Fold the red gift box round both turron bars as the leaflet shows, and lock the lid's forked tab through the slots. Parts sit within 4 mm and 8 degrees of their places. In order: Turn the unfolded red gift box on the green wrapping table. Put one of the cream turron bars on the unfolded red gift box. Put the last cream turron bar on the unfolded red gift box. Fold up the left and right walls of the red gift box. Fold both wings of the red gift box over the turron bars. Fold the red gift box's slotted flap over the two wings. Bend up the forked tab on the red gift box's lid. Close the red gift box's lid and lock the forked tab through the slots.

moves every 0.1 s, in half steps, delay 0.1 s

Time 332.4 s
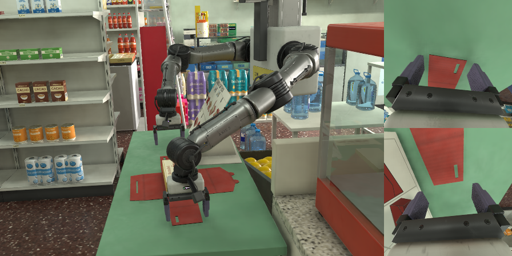C517 R473625598500600500401500484094e483549674 L493635473500600500401500485094e556559514

R503558503 L501516503
R502556501 L500516500
R500544500 L500518500
R500530500500502500500e505514491 L500518500
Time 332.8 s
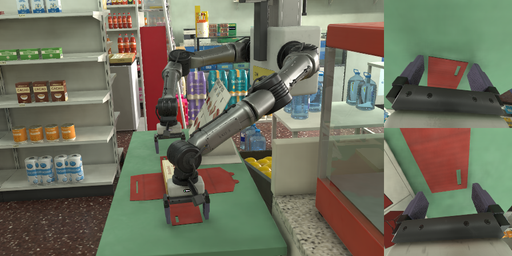C517 R474636599500600500401500484094e484556673 L493637473500600500401500485094e556561515

R500518500 L500516500
R500512500 L500510500
L500506500
hold
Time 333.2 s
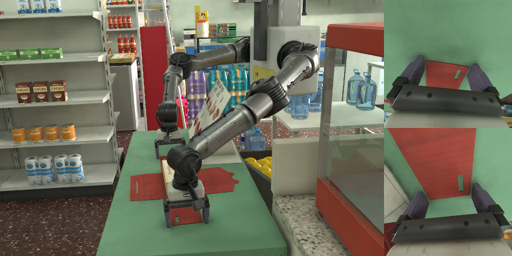C517 R474640599500600500401500485094e485559672 L493640473500600500401500485093e555563516

hold
R500502500500500500490 L502504501500500500490
hold
hold
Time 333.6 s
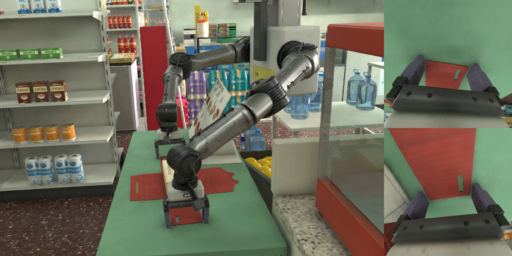C517 R474640599500600500401500485094e485559672 L492640473500600500401500485093e555563516

hold
hold
hold
hold
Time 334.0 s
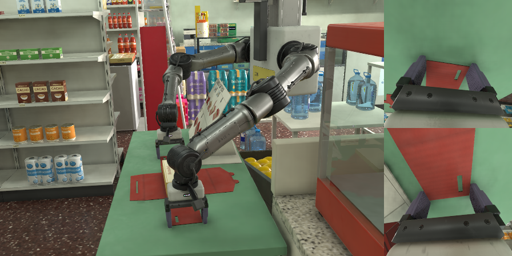C517 R473640599500600500401500485086e485559672 L492640473500600500401500485086e555563516

hold
R502492501 L500494500
R504480499 L499482502
R503462497502500501500 L501464504498502499500
R503448490 L499448508e518452483
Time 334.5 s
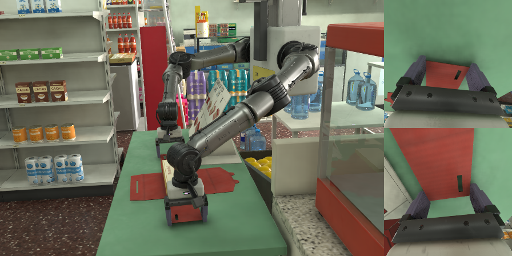C517 R474638599500600500401500485086e484558672 L492638473500600500401500485086e555562515

R504434480502500501500 L498434518498500499500
R505426472504500499500 L495426528496500499500
R506428462 L495428536496500499500
R505436458504500501500 L495434542496500499500
